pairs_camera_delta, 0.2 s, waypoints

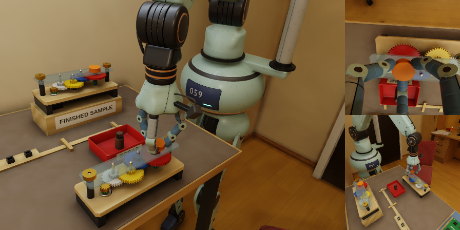R -33 61 597, -7 87 49, -95 9 -29, 28, tips 0 -21 146, 20 12 145, -19 11 146. Base. Camera 452, 10 -87 -48

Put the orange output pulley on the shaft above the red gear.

position x=+0 y=+1 z=+1 rotation rx=+0.9 ry=-8.4 rz=-4.6 grip=-15 thumb thumb_x=+0 thumb_y=+9 thumb_z=-4 index index_x=-12 index_y=-7 index_z=-6 middle middle_x=+12 middle_y=-7 middle_z=-6 | base forward=+0 left=+0 turn_left=+0.0
